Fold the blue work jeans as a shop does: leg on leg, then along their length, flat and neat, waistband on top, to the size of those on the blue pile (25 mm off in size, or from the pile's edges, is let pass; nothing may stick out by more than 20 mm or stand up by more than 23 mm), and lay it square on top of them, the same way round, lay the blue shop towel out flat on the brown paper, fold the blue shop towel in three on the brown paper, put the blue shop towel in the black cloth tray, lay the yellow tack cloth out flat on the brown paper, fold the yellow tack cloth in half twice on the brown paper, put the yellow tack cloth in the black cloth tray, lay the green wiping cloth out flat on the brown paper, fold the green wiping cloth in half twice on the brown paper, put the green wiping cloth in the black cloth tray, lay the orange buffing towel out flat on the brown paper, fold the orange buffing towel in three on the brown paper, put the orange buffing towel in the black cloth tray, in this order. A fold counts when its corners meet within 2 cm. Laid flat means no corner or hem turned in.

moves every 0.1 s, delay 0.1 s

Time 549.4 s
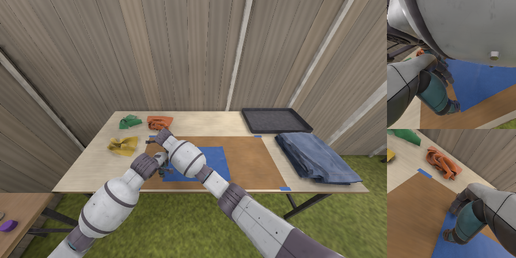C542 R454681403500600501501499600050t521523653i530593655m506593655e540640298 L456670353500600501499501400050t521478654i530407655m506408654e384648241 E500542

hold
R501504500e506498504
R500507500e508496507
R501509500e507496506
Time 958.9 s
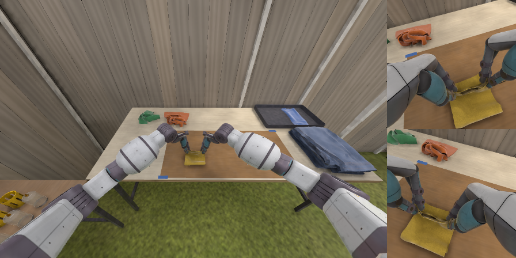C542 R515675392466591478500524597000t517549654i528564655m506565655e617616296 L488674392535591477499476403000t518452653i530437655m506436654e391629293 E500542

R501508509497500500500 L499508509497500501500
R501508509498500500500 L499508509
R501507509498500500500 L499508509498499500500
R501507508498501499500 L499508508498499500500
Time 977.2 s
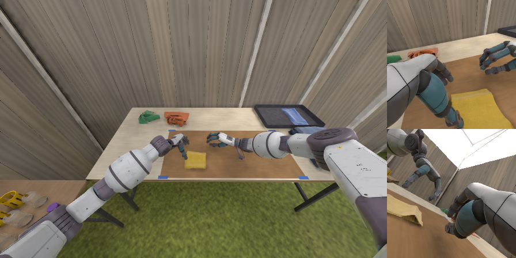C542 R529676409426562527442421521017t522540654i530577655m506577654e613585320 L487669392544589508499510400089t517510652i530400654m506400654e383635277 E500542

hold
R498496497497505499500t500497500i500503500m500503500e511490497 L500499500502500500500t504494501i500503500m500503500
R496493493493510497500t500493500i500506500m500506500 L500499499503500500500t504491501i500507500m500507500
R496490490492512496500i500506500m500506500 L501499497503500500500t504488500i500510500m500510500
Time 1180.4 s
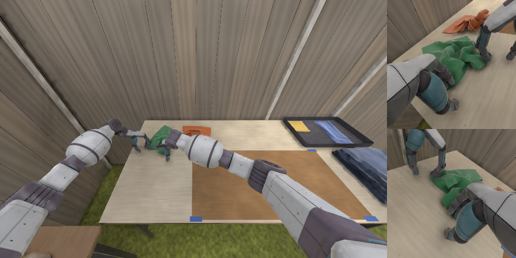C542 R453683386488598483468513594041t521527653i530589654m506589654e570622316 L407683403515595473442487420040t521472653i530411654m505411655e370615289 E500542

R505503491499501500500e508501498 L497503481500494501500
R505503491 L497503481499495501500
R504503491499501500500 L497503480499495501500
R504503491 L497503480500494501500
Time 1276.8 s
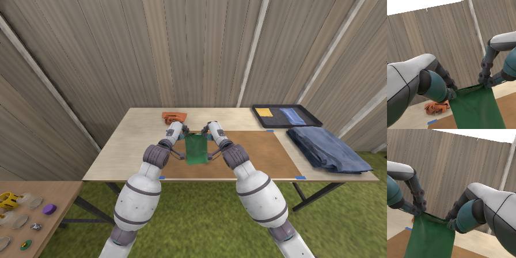C542 R514628387461569561500434575000t517548654i530562655m506566654e593656246 L488629387539569561500566425000t519448654i530434656m506435655e423663243 E500542

R500514519 L500514519
R500512519 L499513519499500500500
R500513519499500500500 L499513519
R500514519 L499514519
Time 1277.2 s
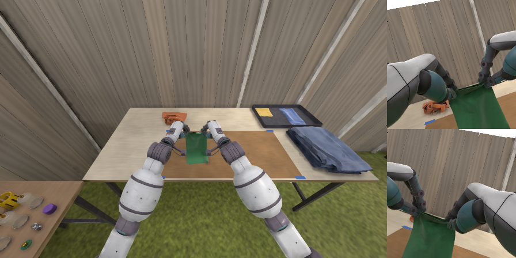C542 R514634395461569561500434575000t517548654i530562655m506566654e592656251 L488634396539569560500566424000t519448654i530434656m506435655e423662248 E500542

R500514519 L500513519e494496514
R500514519 L500513519
R500513519 L499514518499500500500e491494515
R500514519499500500500 L500514518
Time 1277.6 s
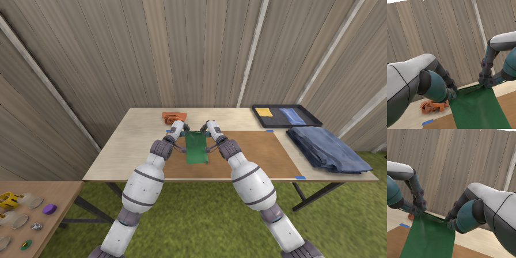C542 R514640404461570560500435576000t517548654i530562655m506566654e590655256 L488641404539570560500565424000t519448654i530434656m506435655e422660254 E500542

R500514519 L500514519
R501514519 L500514519
R501514518 L500514518
R500512518 L500513518
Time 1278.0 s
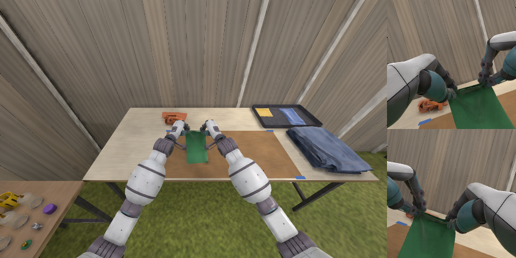C542 R514647412461570559500435576000t517548654i530562655m506566654e588654262 L488647413539570559500564424000t519448654i530434656m506435655e421658260 E500542

R500512517 L499513517499500500500
R500508511 L499508510
hold
hold
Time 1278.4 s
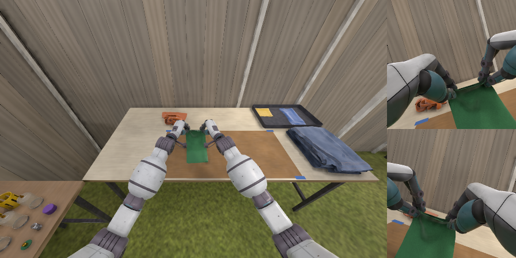C542 R514652419461570559500435576000t517548654i530562655m506566654e587653266 L488652419539571559500564423000t519448654i530434656m506435655e421657265 E500542

L500499499
R500500500499500500500
hold
hold
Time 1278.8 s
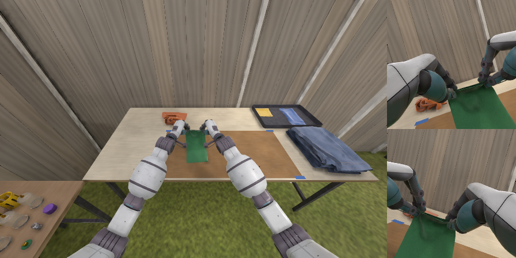C542 R514652419461570559500436577000t517548654i530562655m506566654e587653267 L488652419539571559500564423000t519448654i530434656m506435655e422657265 E500542

hold
hold
hold
hold
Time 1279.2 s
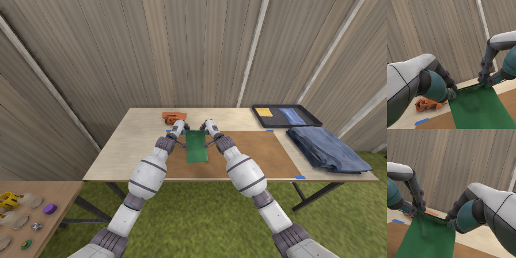C542 R514652419461571559500436577000t517548654i530562655m506566654e587652267 L488652419539571559500564423000t519448654i530434656m506435655e422657265 E500542

R501505493 L501505493
R502510487 L502510486
R503512484 L503512483
R503509484 L503509483
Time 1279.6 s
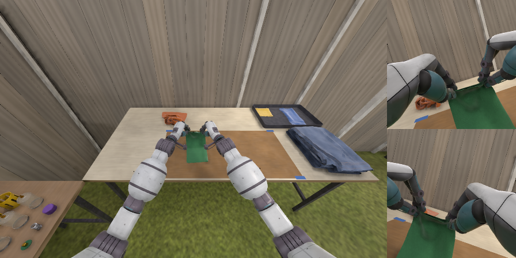C542 R514654416461571559500436577000t517548654i530562655m506566654e587654263 L488655416539571558500564423000t519448654i530434656m506435655e422658262 E500542

R502512485 L502511484
R502513486 L502513485499500500500
R502513486499500500500e503503486 L502512486
R502512485 L502512485499500500500
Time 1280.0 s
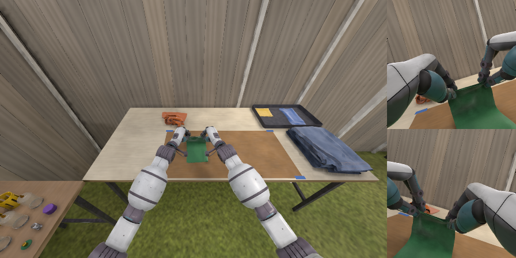C542 R515659410461571559500436577000t517548654i530562655m506566654e587656256 L489659409539571559500564423000t520448654i530434656m506435655e423660254 E500542

R502512485499500500500 L502512484
R501512486 L502512484499500500500
R501512486499500500500 L502512485499500500500
R502513486 L502512485499500500500
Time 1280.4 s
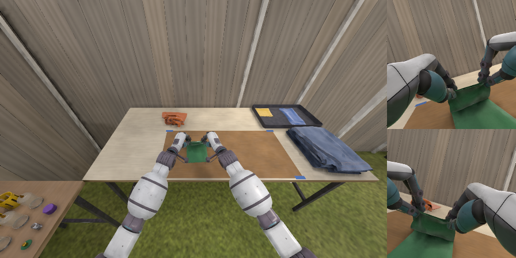C542 R516664403461571558500437578000t517548654i530562655m506566654e588657250 L490664403539572558500563422000t520448654i530434656m506435655e424662247 E500542

R502513487499500500500 L502512485499500500500
R502513487 L502513484
R502513486499500500500 L502513485499500500500
R502513486498500500500 L502513485498500500500
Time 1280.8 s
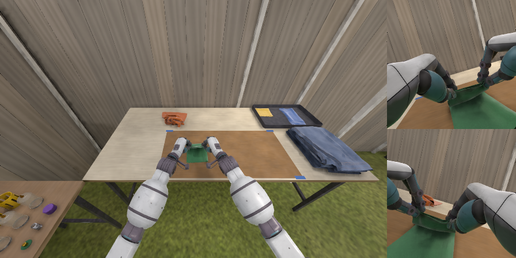C542 R517670397461572557500438578000t517548654i530562655m506566654e588658243 L491670396539572557500562421000t520448654i530434656m506435655e425663240 E500542

R502513487 L502512486
R502513488499500499500 L502513487499500500500
R502515487498500499500 L501515487498500500500
R501513489498500500500 L500514488498500500500
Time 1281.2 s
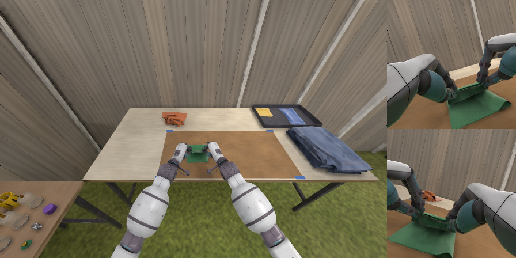C542 R518676391461574556500440580000t517548654i530562655m506566654e589659237 L492676389539573555500560420000t520448654i530434656m506435655e426664234 E500542

R501509493 L500509493
hold
hold
L499500500
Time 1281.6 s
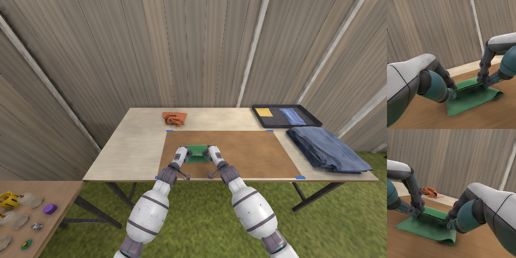C542 R518679388461574554500441581000t517548654i530562655m506566654e589659234 L492679386539574554500559419000t520448654i530434656m506435655e427664231 E500542

hold
hold
L500499499
R500500500
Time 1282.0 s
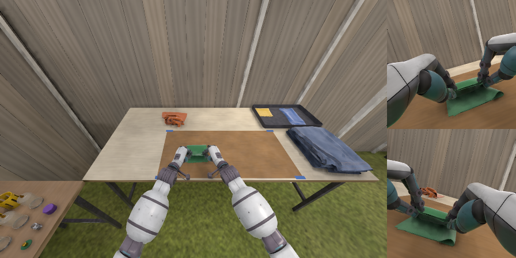C542 R518680388461574554500441581000t517548654i530562655m506566654e589659234 L492679386539574554500559419000t520448654i530434656m506435655e426664230 E500542

L499500499
hold
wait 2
R501501498 L500501498
R501501496 L500502496
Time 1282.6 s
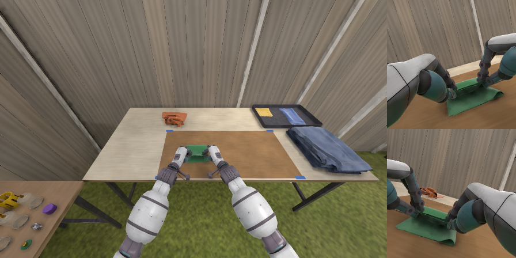C542 R518680388461574554500441581000t517548654i530562655m506566654e589659234 L492679386539574554500559419000t520448654i530434656m506435655e426664230 E500542

R501501494 L501503494
R501502494 L501503494
R501503495 L501503495
R501502495 L501502496
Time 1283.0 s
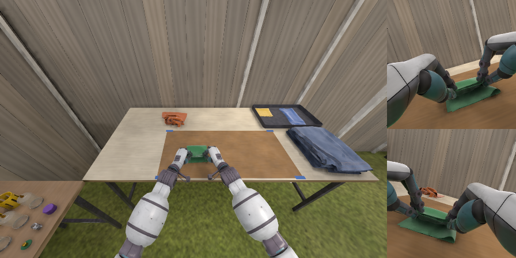C542 R518680386461574554500441581000t517548654i530562655m506566654e589659232 L492681384539574554500559419000t520448654i530434656m506435655e427664228 E500542

R501501495 L501503496
R501502495 L500503495
R500501497
R500500499 L500501499
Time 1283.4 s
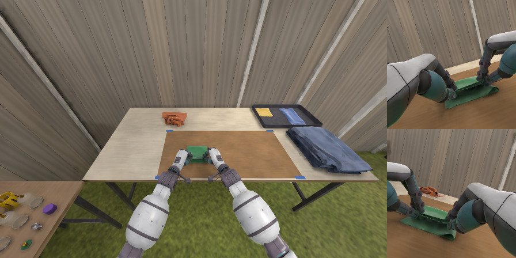C542 R519681384461574554500441581000t517548654i530562655m506566654e589659230 L492682382539574554500559419000t520448654i530434656m506435655e427664226 E500542

hold
hold
hold
hold
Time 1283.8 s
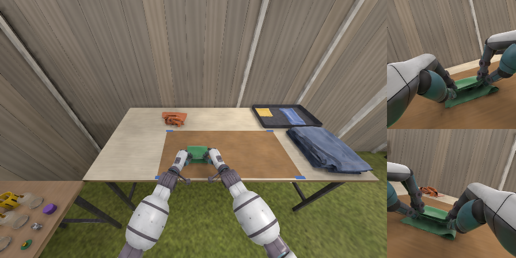C542 R519681383461574554500441581000t517548654i530562655m506566654e589659229 L492682381539574554500559419000t520448654i530434656m506435655e427665225 E500542

R500500498 L500500499
R500500497 L499500499
R500500497 L499499498
R500500497
hold
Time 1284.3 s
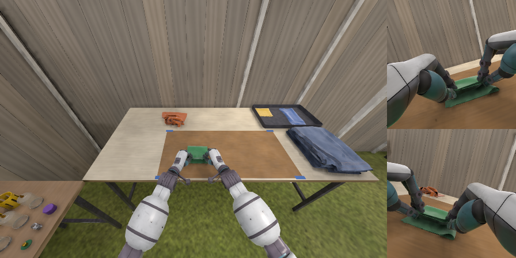C542 R519681382461574554500441581000t517548654i530562655m506566654e589660228 L492682381539574554500559419000t520448654i530434656m506435655e427664225 E500542

L500500500
hold
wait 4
R500498500t505514496i499492497m500497499 L500498500t503488496i499510496m500504497
R500497500t505507497i500502500m500501499 L500497500t502496498i499504498m500499499e495499502
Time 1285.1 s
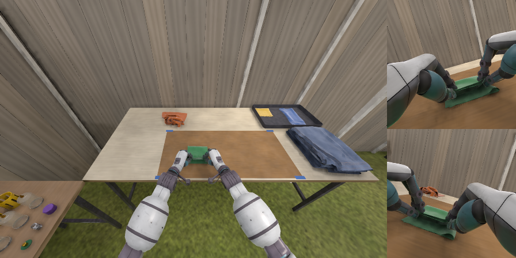C542 R519681382461574554500441581000t517548654i530562655m506566654e589660228 L492682381539574554500559419000t520448654i530434656m506435655e427664225 E500542

R500497500t504498499i500508500m500506500 Lt502505499i499496499m500493499
R500499500t504493500i500511501m500509501 L499499500t502511500i500489501m500491500
Rt504492500i500513500m500508501 Lt502511500i500491500m500491500
Ri500509499 Li500495499m500495500
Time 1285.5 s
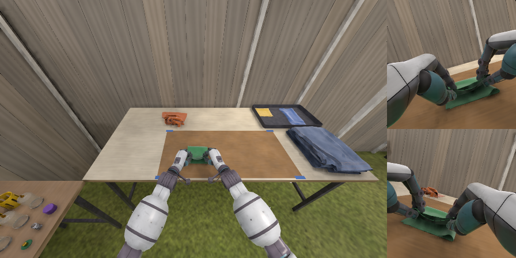C542 R519680382461575554500441581002t520547653i530568655m506571654e589660228 L492681381539574554500559419002t521452653i530430655m506430654e426664225 E500542

Rt501498500i500503499 Lt500502500i500501498m500499500
hold
Rt500501500i500499500 L501500500
L501501500
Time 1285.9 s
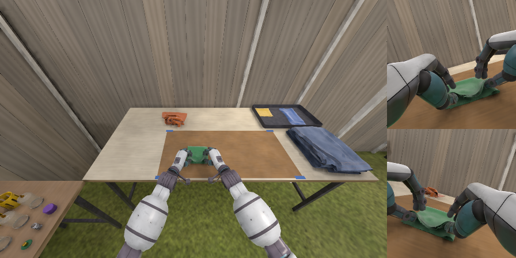C542 R519680382461575554500441581014t522541653i530575654m506575655e589659228 L492681381539574554500559419013t521459653i530425654m506425655e426664225 E500542

hold
hold
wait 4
R500499495t500496500i500504500m500504500 L500499495t500504500i500496500m500496500
R500498490t500495500e504499491 L500498491i500495500m500495500
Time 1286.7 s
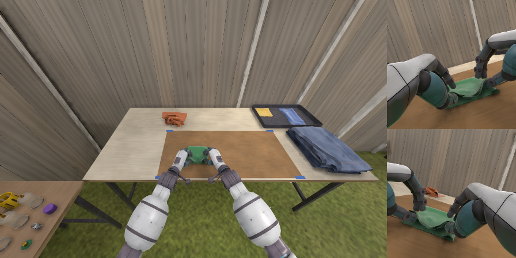C542 R519680382461575554500441581013t522542653i530575654m506575655e589659228 L492681381539574554500559419013t521459653i530426654m506425655e426664225 E500542

R501498487 L499498488t500504500m500496500
R502498488 L499498488
R502499488 L498499489
R502498489 L498498490
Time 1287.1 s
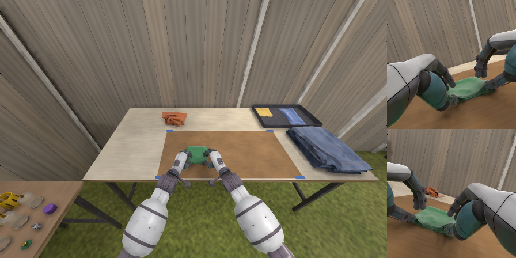C542 R519679377461575554500441581022t521537653i530579654m506579655e590659224 L492680376539574554500559419022t521463653i530421654m506421655e426664221 E500542

R503497489 L497496490
R503496489 L497495490
R503495489 L496495490
R504495490 L496494491
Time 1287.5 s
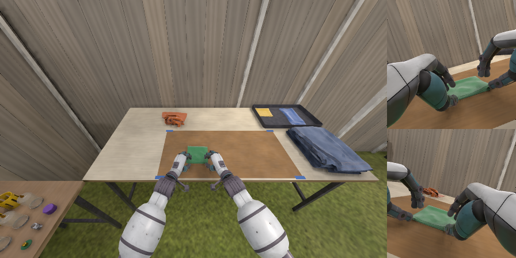C542 R520678372461574554500441581022t521537653i530579654m506579655e592658219 L491679371539574554500559419022t521463653i530421654m506421655e424664216 E500542

R504494492499500500500 L495494492499500500500
R505493493498500500500 L494492493498500500500
R505492493498500500500 L494491495498500500500
R505492494498500500500 L494491495498500500500
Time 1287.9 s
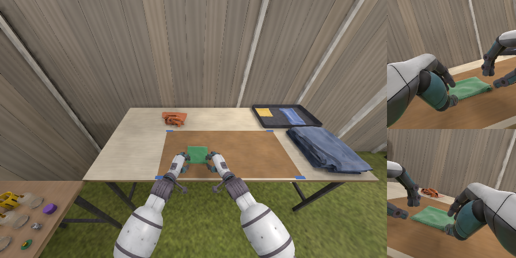C542 R522675368461575553500442582022t521537653i530579654m506579655e595657216 L489676368539575553500558418022t521463653i530421654m506421655e422663213 E500542

R505492494498500500500 L494491495498500500500
R506491494498500500500 L494492494498500500500
R506492494498500500500 L494491494498500500500
R505491494498500500500 L494491494498500500500
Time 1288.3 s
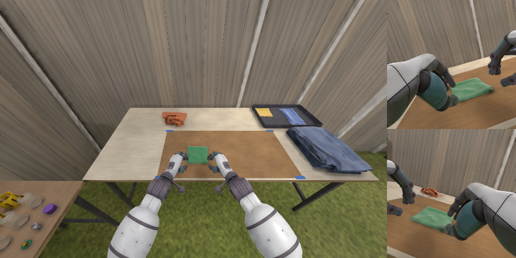C542 R525672365461577551500445583022t521537653i530579654m506579655e599655214 L486672365539577551500555417022t521463653i530421654m506421655e418662212 E500542

R505492494498500500500 L494491495498500500500
R505492495 L494493495
R503495497499500500500 L496495497499500500500
hold
